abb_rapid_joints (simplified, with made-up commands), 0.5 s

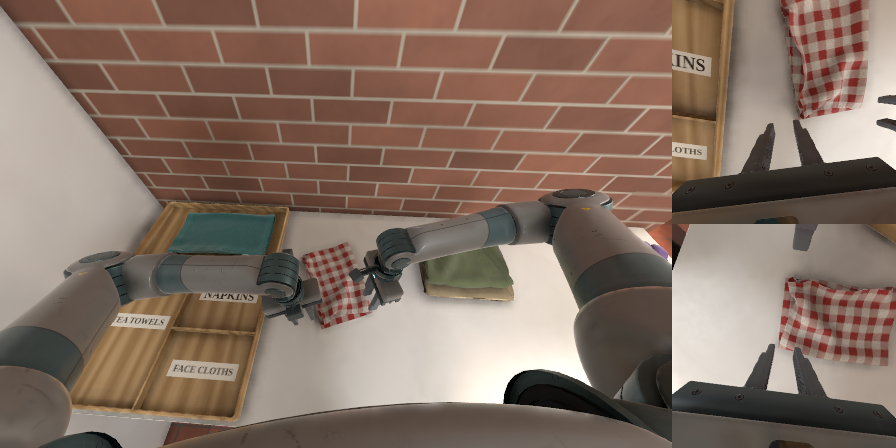R joints 65 41 -102 128 58 -74 -7, 394 -140 890, -2 10 -99, 99 16 0, 34. L joints 54 28 -92 129 53 -92 109, 363 55 897, 1 -7 -100, 16 -98 7, 35. Torso joints 857. Base. Head -7 51. Camera 131 -9 1577, 63 -7 -78, -11 -99 0
T_ROB_R: MoveAbsJ [65.1,41.0,-102.1,128.2,57.9,-74.5,-7.2], v10, fine, tool0;
T_ROB_R: g_MoveTo 34.2;
T_ROB_L: MoveAbsJ [54.4,27.8,-91.7,129.2,52.5,-91.6,109.2], v10, fine, tool0;
T_ROB_L: g_MoveTo 34.5;
Set_torso [857.5];
Set_base [0.0,0.0,0.0];
Set_head [-6.5,50.6];

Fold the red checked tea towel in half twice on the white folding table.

T_ROB_R: MoveAbsJ [63.2,38.7,-102.9,120.7,57.9,-67.6,-12.8], v80, fine, tool0;
T_ROB_L: MoveAbsJ [52.2,22.3,-92.5,121.3,50.1,-89.8,108.9], v100, fine, tool0;
T_ROB_L: g_MoveTo 38.3;
Set_base [0.2,0.0,0.0];
